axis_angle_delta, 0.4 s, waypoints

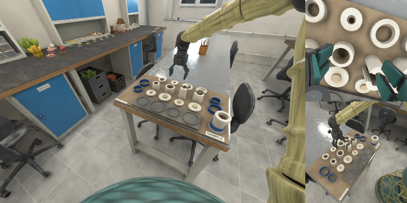R 850 -169 1013, 0 0 -100, -46 -89 0, 91. Base. Camera 134 1 1401, 74 1 -67, 2 -100 0

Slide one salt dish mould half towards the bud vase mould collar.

position: 2.0 3.1 -6.2; rotation: 0.60 -0.79 -0.13 0.3
base: 0.0 0.0 0.0
